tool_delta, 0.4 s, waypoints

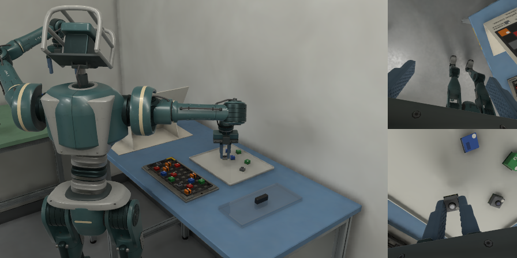R 146 848 1661, 0 100 0, 100 0 1, 20. L -605 502 1844, 0 100 0, 100 0 -8, 110. Base. Camera 910, 0 40 92, 100 0 0

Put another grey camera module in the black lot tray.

R469416501501500397496 L500500500 B500500500
